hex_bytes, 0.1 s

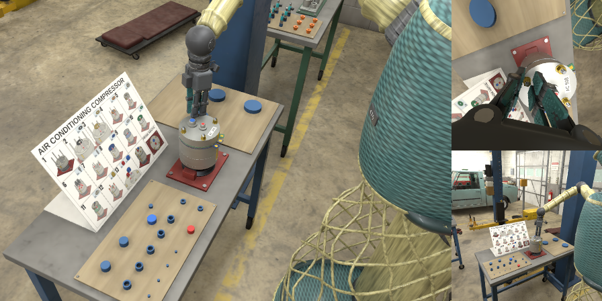R -40 794 1011, -3 100 -9, 51 -7 -86, 18. Camera 991, 5 69 72, 100 -7 0

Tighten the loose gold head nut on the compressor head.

7FC80A803800800800D68
